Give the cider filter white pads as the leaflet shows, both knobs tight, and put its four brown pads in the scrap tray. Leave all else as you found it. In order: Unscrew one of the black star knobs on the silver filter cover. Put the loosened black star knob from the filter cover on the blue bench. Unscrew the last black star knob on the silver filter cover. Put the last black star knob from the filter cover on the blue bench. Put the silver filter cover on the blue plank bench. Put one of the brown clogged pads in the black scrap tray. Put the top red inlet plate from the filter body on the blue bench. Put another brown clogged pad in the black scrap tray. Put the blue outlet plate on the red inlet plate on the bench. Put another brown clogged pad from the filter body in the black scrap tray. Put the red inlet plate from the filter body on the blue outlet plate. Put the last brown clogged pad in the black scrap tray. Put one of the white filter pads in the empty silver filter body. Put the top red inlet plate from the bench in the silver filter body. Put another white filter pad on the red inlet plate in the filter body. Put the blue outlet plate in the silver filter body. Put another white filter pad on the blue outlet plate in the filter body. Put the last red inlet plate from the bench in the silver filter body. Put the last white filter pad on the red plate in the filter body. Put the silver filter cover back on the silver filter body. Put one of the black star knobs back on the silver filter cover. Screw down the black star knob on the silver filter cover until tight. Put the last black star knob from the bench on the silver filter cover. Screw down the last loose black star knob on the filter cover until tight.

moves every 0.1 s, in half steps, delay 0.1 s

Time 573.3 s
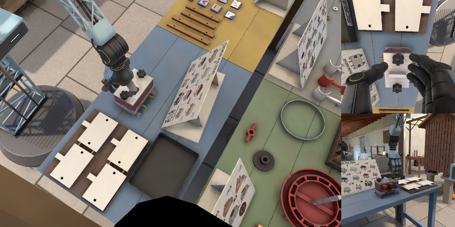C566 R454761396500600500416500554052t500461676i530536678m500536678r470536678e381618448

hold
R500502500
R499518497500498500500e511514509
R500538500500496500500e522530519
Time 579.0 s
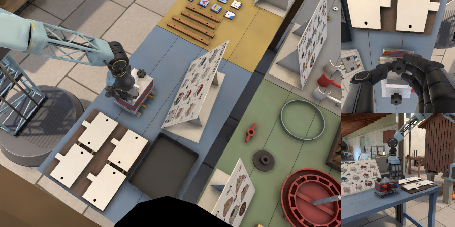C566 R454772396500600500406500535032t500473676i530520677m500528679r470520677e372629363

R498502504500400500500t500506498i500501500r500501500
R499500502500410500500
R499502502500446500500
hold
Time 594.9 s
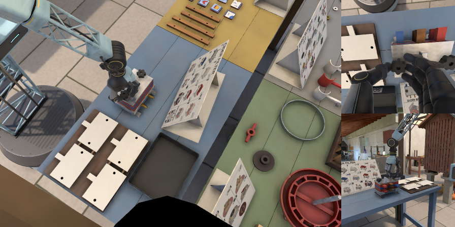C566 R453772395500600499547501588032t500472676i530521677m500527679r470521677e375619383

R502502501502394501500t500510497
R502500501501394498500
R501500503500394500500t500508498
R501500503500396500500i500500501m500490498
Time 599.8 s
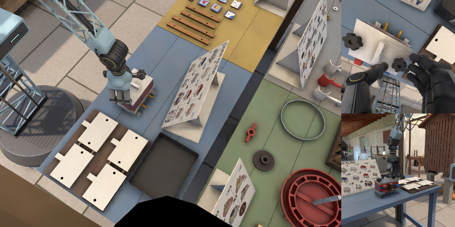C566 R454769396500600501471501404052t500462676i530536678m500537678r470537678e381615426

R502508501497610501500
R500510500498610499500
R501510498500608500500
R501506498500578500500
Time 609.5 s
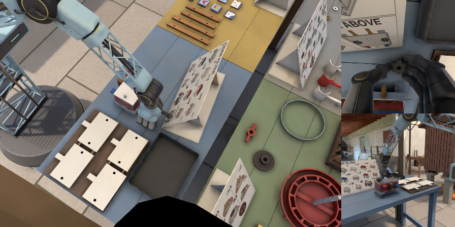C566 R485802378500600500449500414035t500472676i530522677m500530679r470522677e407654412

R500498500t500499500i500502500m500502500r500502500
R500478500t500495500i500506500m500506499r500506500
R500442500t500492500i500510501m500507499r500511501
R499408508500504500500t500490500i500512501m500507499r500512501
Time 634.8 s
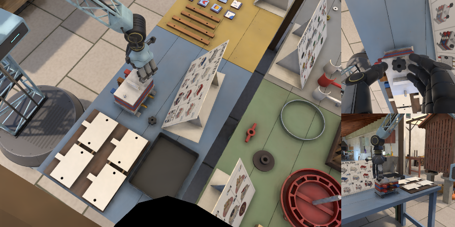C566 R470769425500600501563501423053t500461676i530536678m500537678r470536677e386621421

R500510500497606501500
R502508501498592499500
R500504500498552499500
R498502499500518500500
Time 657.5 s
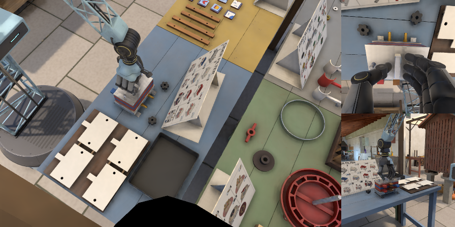C566 R462774410498600496448496415027t500473675i530524678m500523678r470525678e387621434

Rt500504500i500496500m500495500r500496500
Rt500504500i500496500m500495500r500496500
Ri500496500m500495500r500496500
Rt500504500i500496500m500495500r500496500
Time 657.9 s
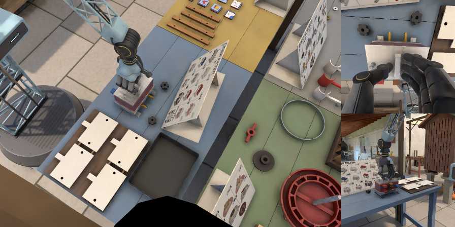C566 R462774410498600496448496415016t500477675i530519678m500517678r470520678e387621434

Ri500496500m500495500r500496500
Rt500504501i500496501m500499500r500496501
Rt500499500i500496500r500496500
Ri500495500m500501499r500496500
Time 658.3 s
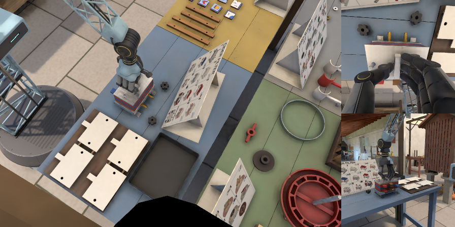C566 R462774410498600496448496415014t500478676i530515679m500515679r470515678e387621434

Rt500504499i500497499m500496499r500498499
Rt500512496i500495498m500493498r500495498
Rt500520492i500491496m500489496r500492496
Rt500522491i500489495m500489495r500490496
R500498500
R500492500499500502500t500520492m500489496
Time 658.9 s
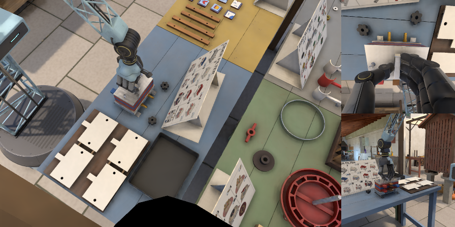C566 R462774410498600496448496415010t500480675i530514678m500514678r470514677e387621434

R500482500
R500468500
R500456500
R500446500e475474493
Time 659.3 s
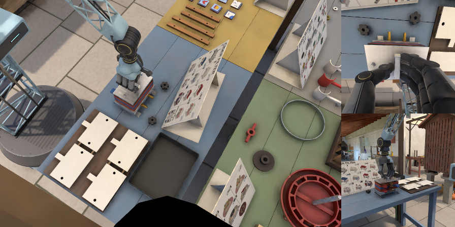C566 R462769410497600496448495415010t500480675i530514678m500514678r470514678e385619434

R500450500
R501458498
R500476500
R500488500
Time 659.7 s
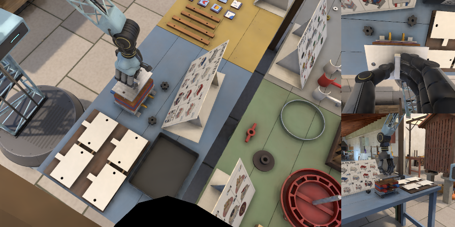C566 R462762410497600496448495415010t500480675i530514678m500514678r470514678e381615434

hold
hold
hold
R517496532500484500500
R532494565500466500500
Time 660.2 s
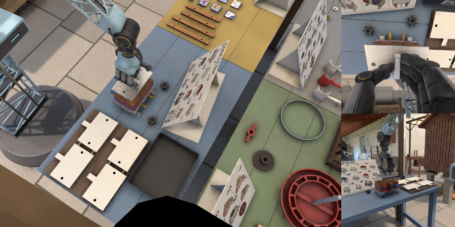C566 R463762411497600496451495413010t500480675i530514678m500514678r470514678e381615434

R551494602500450500500
R560494615500442500500
R565498624500438500500
R567500624501436498500m500488495
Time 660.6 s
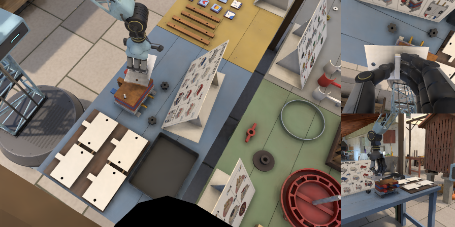C566 R475761433499600495487494401010t500480675i530514678m500514678r470514678e385620441

R565508624503436499500
R566514622503434499500
R565524619501434498500
R565532619501436498500
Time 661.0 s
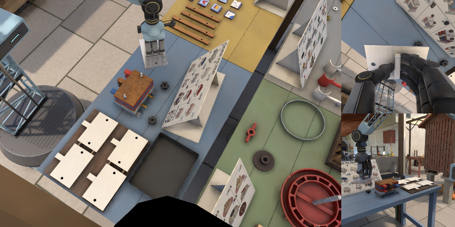C566 R488765458501600495533495406010t500480675i530514678m500514678r470514678e392631447

R562540620503436499500
R562548616503436499500
R559558608501442498500
R553566596501448498500
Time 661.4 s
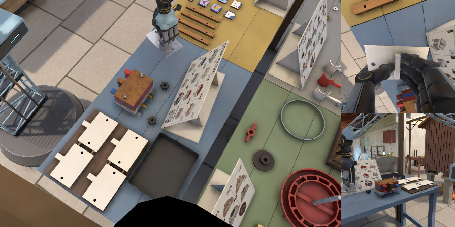C566 R501774481502600496570496428010t500480675i530514678m500514678r470514678e402649454

R541578575501458498500
R529586553503470499500
R516590529503482499500
R509582515
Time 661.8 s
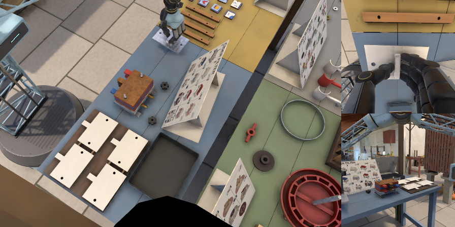C566 R507792494502600497584496447010t500480675i530514678m500514678r470514678e409670460

R503562503501496498500
R501536498
R499514497
R499502497501502498500
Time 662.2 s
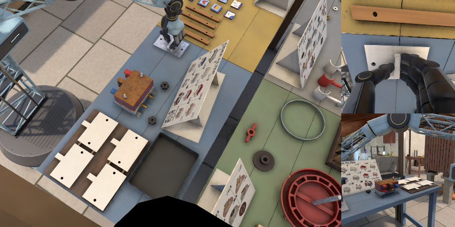C566 R508801494503600497585496448010t500480675i530513678m500514678r470514678e410677460

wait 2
Rt500515494i500493497m500490496r500493497
Rt500505498i500497499m500497499r500497499
Rt500499500i500501500m500501500r500501500
R500500500
Rt500499500i500501500m500501500r500501500
R501494498i500501500m500501500r500501500
R498472495t500497500i500503500m500503500r500503500
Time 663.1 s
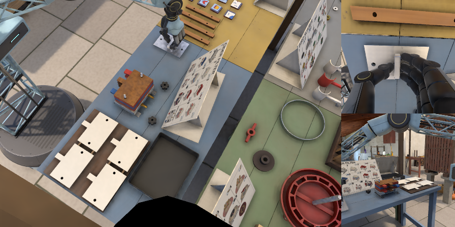C566 R508801494503600497585496448014t500478676i530515678m500515678r470516678e410676460

R494448489t500493500i500509500m500508500r500508500
R483438470t500488500i500512500m500512500r500511500
R471448452t500488500i500514500m500513500r500513500
R462460437t500488500i500513500m500513500r500513500e484420453
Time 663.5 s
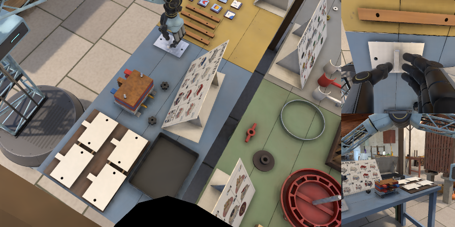C566 R506792490504600497585495448030t500470676i530524678m500524678r470524678e408664457

R457464430t500489500i500513500m500513500r500512500e483424451
R456468428t500488500i500512500m500512500r500512500
R457472430501498503500t500488500i500512500m500512500r500512500
R457476430t500487500i500512500m500512500r500512500
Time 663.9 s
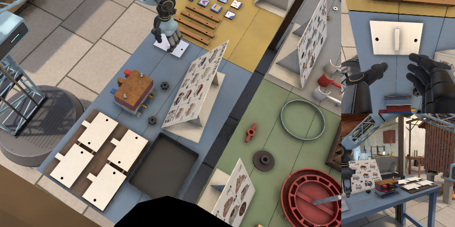C566 R497785477504600498585495448058t500458676i530539678m500539678r470539678e403649447

R456476428t500487500i500512500m500512500r500512500
R457476426t500487500i500512500m500512500r500512500
R458474428t500487500i500512500m500512500r500512500
R458476428t500487500i500512500m500512500r500512500
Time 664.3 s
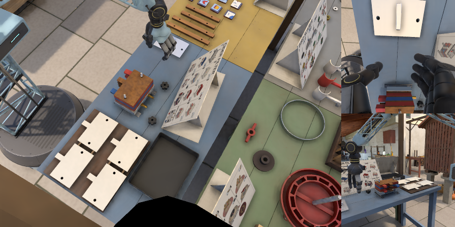C566 R489780462504600498586496448086t500443676i530553678m500553678r470553678e398637439

R458476428t500487500i500512500m500512500r500512500
R456476428501500503500t500486500i500512500m500512500r500512500
R456476428t500488500i500512500m500512500r500512500
R456476428t500492500i500512500m500512500r500512500
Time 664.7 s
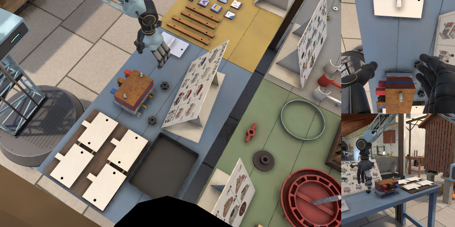C566 R480775448503600499586497448115t500429676i530567678m500567679r470567678e392628430

R457476426t500492500i500511499m500512499r500512499
R457478426499500502500t500487499i500511499m500511499r500511499
R455482425t500485500i500511500m500509500r500509500
R454486427t500491501i500506501m500511500r500509501
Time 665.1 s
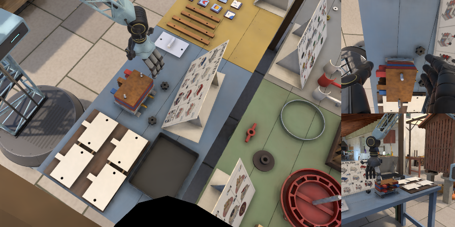C566 R471771433503600499586497448141t500417676i530581678m500581678r470581678e386620422

R456490428i500505501r500508500
R456500428501500503500t500497500i500504500
R459512431t500497499
R468534449
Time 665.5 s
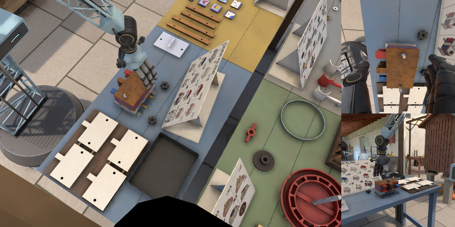C566 R462770418502600499586498448152t500409677i530589678m500591678r470591678e381616414

R480550471
R492552490
R497542497
R500522500
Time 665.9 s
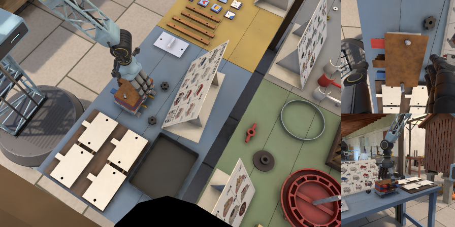C566 R459779413502600499586498448152t500408676i530590678m500591678r470591678e385620412

hold
hold
hold
hold
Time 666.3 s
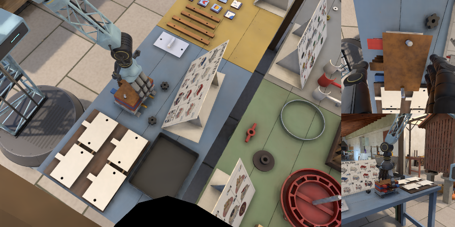C566 R459781413502600499586498448152t500408676i530590678m500591678r470591678e386621412

R500498500t500503500i500497500m500496500r500496500
R500496500t500507500i500493500m500493500r500493500
Rt500510500i500490500m500490500r500490500
Rt500511500i500490500m500490500r500490500
Rt500503500i500501500m500501500r500500501
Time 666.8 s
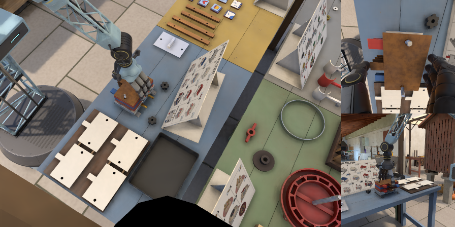C566 R459780413502600499586498448144t500415676i530582678m500582678r470582678e385620412

Rt500502502i500501501m500501501r500500501
Rt500507504i500498502m500499502r500498502
Rt500508503m500496501r500495501
Rt500509502i500495501m500495501r500494501
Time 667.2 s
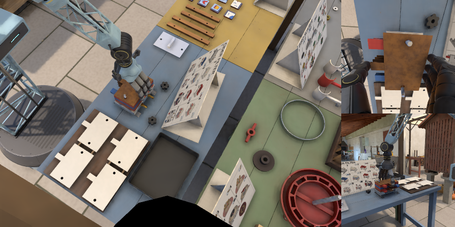C566 R459780413502600499586498448143t500416677i530582679m500583679r470582679e385620412

R500498500
R500490500i500495501
R500478500m500496501
R500462500t500509502
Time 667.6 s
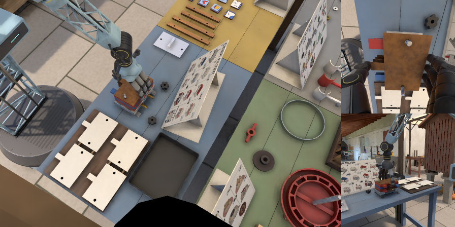C566 R459778413502600499586498448142t500416677i530582679m500582679r470581679e384619412

R500452500
R501452498
R499462497
R501480498
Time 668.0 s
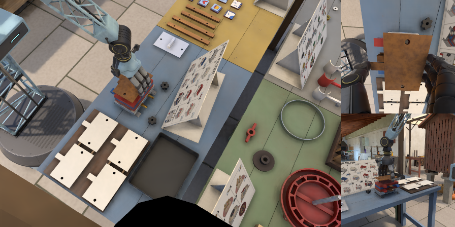C566 R459770413502600499586498448142t500416677i530582679m500582679r470581679e380615412

R500492500
hold
hold
R506486483500492500500
R514474465500482500500e491496465
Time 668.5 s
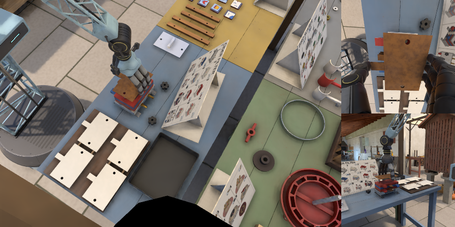C566 R459769413502600499586498448142t500416677i530582679m500582679r470581679e379614412

R528478432500466500500
R540494406500454500500
R550512384500444500500
R552518374500440500500
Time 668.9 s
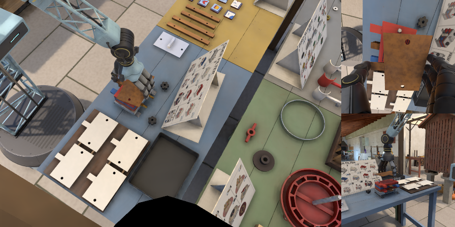C566 R465765398502600499596498473142t500416677i530582679m500582679r470581679e380618398

R553524372500438500500
R555526373501438498500
R556526371501438498500
R555524369501438498500
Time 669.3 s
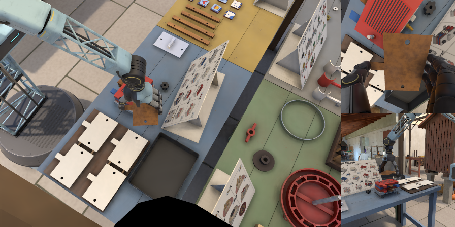C566 R476770372501600500599498516142t500416677i530582679m500582679r470581679e384632378

R554526371500438500500
R553528372499438497500
R553528372499438497500
R551526376499440497500
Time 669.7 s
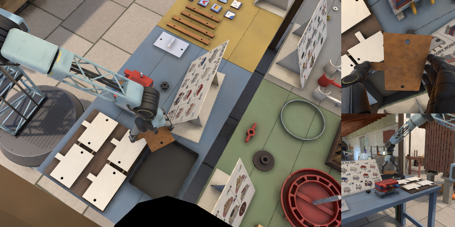C566 R486775349501600502585499553142t500416677i530582679m500582679r470581679e387647365

R548530394499448497500
R540538415499458497500
R530558439498468499500
R521578457498478499500
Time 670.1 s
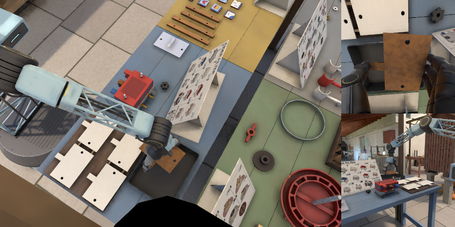C566 R495781327501600503560498580142t500416677i530582679m500582679r470581679e391669355

R513592475498488499500
R507588490
R503568499497498497500
R504544502
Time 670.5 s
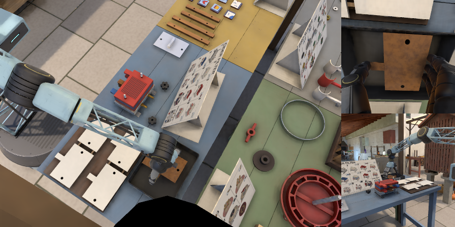C566 R498800320500600503551498586142t500416677i530582679m500582679r470581679e396689354

R502518501
hold
Rm500495500r500494501
hold
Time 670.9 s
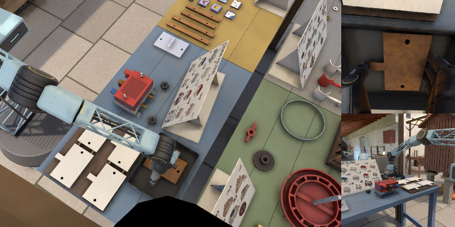C566 R498803320501600501550499586142t500416676i530581679m500581679r470581679e396690355

hold
Rt500505501i500498500m500498501r500497501
Rt500501500i500501500m500500501r500501500
R500500500t500499500m500501501
R499492502i500501500r500501500
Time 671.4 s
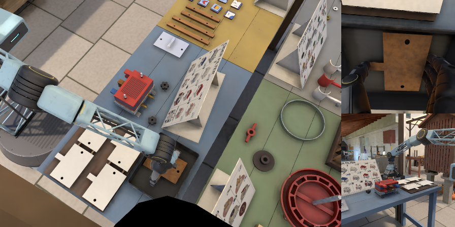C566 R498803320501600501550499586144t500415676i530582679m500582678r470582678e396690355

R497464501t500499500i500501500m500501500r500501500
R498430505502504501500t500499500m500501500r500502500
R491402520502512501500t500495500i500505500m500505500r500505500e477418496
R486394542500520500500t500493500i500506500m500507500r500505501e472396498
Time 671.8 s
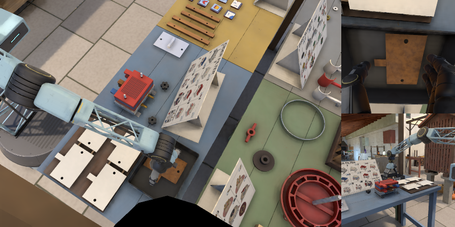C566 R498794321501600501552498585146t500414676i530584679m500583679r470584678e394680354

R476400564500532500500t500495500i500505500r500505500e466382507
R467414584499542502500i500503500m500503500r500503500e470380524
R459428602501552503500
R454438613501558503500
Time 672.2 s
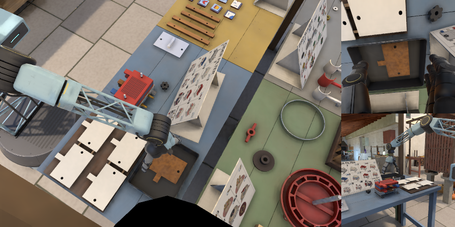C566 R493776335502600500571499570152t500408676i530590678m500590679r470590678e388655358

R450448620501562503500
R452456627501564503500
R451468629501566503500
R449480628501566503500
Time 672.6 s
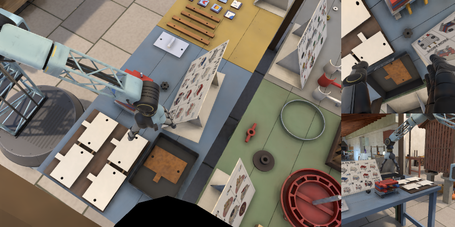C566 R483765359501600499594499533152t500408676i530591678m500591679r470590678e383634373

R449494628501564503500
R448504630501562503500
R448516630501562503500
R450524627502562501500
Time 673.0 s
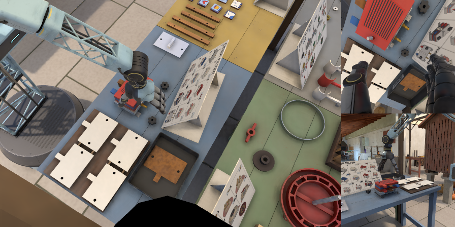C566 R474764382501600499600499494152t500408676i530591678m500591679r470590678e382624387

R454532613502556501500
R461536597502546501500
R473548565501530503500
R486558535501516503500
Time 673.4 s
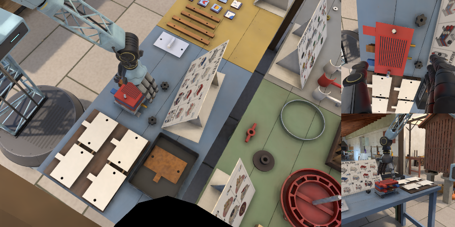C566 R464770405500600500589500455152t500408676i530591678m500591679r470590678e383619403

R495556511502506501500
R498544504
R499524502e512516492
R502508501500500500500e505506494
